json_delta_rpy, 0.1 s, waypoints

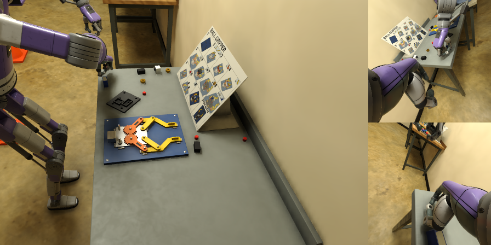R 369 92 858, 0 0 -100, 51 86 0, 5, tips 18 32 106, 18 60 108, 7 45 63, -10 43 56. L 326 311 957, -1 0 -100, -70 72 1, 17, tips 17 -25 107, 17 -69 108, 6 -44 74, -10 -40 66. Base. Camera 454 -982 1575, 23 68 -70, 97 -22 10

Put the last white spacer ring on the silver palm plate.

{"right": {"position": {"x": 7.5, "y": -12.0, "z": 20.0}, "rotation": {"roll": 0.2, "pitch": 0.0, "yaw": -0.2}, "grip": 0.00, "thumb": {"thumb_x": -0.2, "thumb_y": 5.8, "thumb_z": -3.3}, "index": {"index_x": 1.1, "index_y": -7.8, "index_z": -3.9}, "ring": {"ring_x": 0.0, "ring_y": -0.9, "ring_z": 0.4}}, "left": {"position": {"x": 0.9, "y": -0.1, "z": 0.1}, "rotation": {"roll": 0.0, "pitch": 0.0, "yaw": -0.3}, "grip": 0.18, "thumb": {"thumb_x": 0.1, "thumb_y": 0.5, "thumb_z": 0.0}, "index": {"index_x": 0.6, "index_y": -0.9, "index_z": -0.1}, "middle": {"middle_x": 0.0, "middle_y": -0.4, "middle_z": 0.0}, "ring": {"ring_x": 0.0, "ring_y": -0.3, "ring_z": -0.5}}, "base": {"forward": 0.5, "left": 0.7, "turn_left": 0.0}}
